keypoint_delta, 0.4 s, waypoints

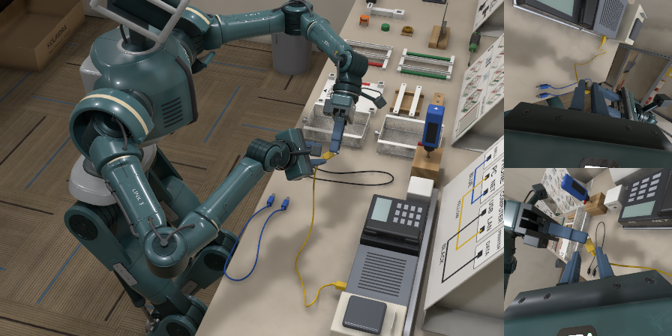R 153 1074 1383, 63 47 62, 25 63 -74, 28. L 194 1078 1411, -22 71 -67, -22 -71 -67, 12. Base. Camera 1293, 0 63 78, 100 0 0

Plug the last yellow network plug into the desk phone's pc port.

R518525501485488516505479518 L500500500503508508497491492 B500500500
